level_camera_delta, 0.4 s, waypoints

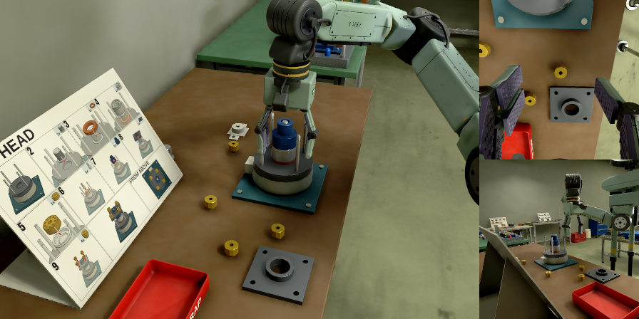R 85 454 738, -1 100 -1, 95 0 -31, 75. Base. Camera 643, 0 55 84, 100 1 0

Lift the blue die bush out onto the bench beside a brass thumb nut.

R512481634501500500500 B500500500
